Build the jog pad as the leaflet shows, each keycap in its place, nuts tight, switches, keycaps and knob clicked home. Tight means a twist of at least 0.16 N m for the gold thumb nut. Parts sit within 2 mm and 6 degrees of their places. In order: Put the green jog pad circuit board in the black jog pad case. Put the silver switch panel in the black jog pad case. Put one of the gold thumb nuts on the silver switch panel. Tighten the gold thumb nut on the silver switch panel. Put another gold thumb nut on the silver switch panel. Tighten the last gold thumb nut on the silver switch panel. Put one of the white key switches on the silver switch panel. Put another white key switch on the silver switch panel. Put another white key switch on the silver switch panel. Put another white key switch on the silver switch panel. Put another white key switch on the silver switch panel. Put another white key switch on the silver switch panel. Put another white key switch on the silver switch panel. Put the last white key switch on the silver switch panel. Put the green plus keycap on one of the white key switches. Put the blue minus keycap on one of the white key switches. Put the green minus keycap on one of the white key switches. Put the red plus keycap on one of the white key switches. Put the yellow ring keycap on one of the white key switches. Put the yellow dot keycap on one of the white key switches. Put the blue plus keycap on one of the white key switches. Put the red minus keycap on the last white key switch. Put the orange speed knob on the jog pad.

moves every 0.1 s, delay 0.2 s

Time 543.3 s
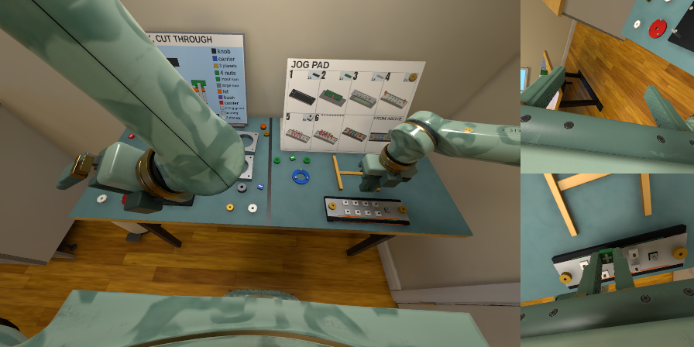C556 R577621314501600501600499493017e626537268 L440567285415553507553583518110e448477282

R498509495
R499507496
hold
hold
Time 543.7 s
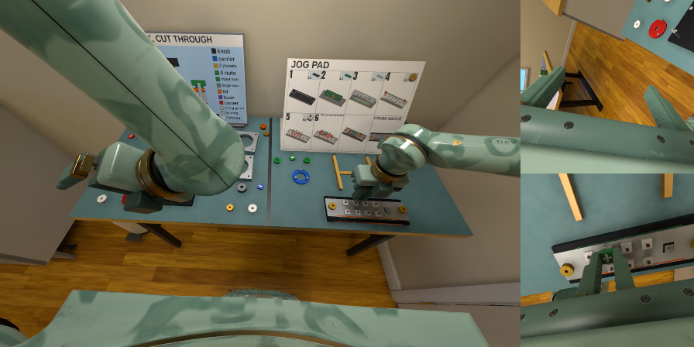C556 R574625310500600500600500494017e625540268 L440567285415553507553583518110e448477282

hold
R500503499
R500505498
R500506497
R500505497
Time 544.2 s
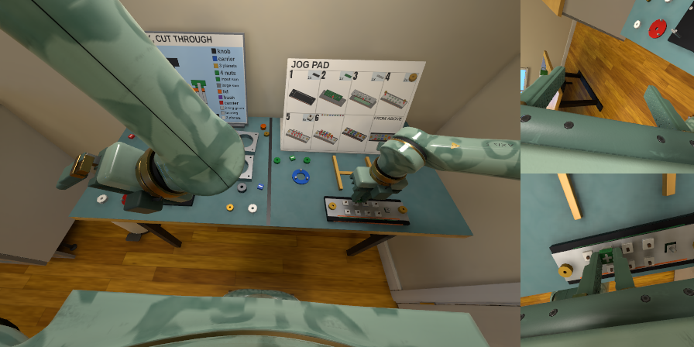C556 R574626309500600500600500494017e625540268 L440567285415553507553583518110e448477282

R500504498
R500504499
R500505499
hold
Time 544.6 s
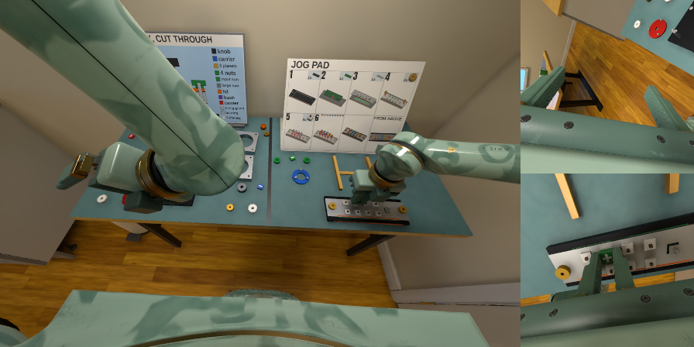C556 R574628309500600501600500494017e625541268 L440567285415553507553583518110e448477282

hold
R500500500
R501496501
R501492502
R500491502
R500496501
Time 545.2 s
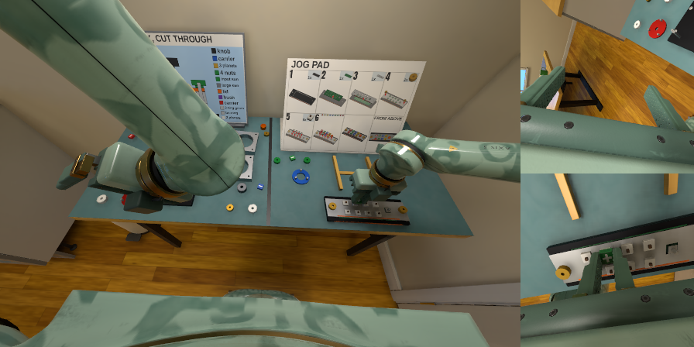C556 R574627309500600500600500494017e625541268 L440567285415553507553583518110e448477282

R500501500
R500502499
R500501499
hold
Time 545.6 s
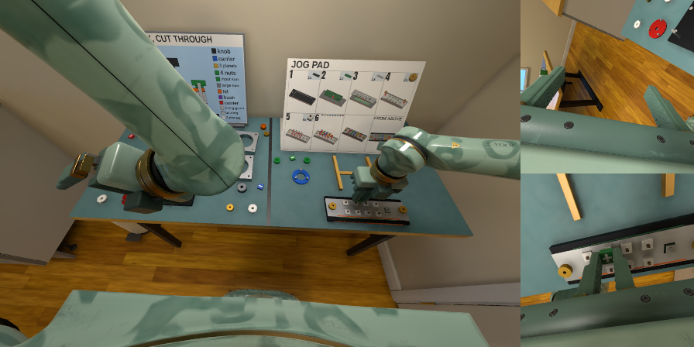C556 R574626309500600500600500494017e625540268 L440567285415553507553583518110e448477282

hold
R499502498
R498504497500500499500
R498505497
R499505497
